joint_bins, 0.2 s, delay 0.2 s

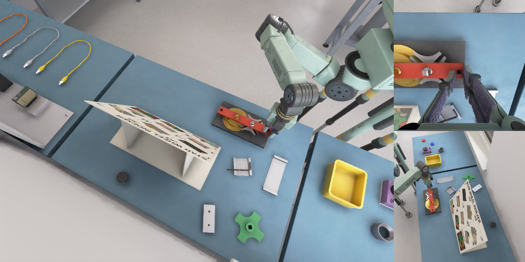R joints 35 103 -67 126 -66 100 -148, 524 181 61, 0 0 -100, -90 44 0, 17. Torso joints 567. Base. Camera 823 507 776, -1 -40 -92, -100 -2 2

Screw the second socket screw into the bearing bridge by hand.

128 128 128 128 128 128 128 17 128 128 128 128
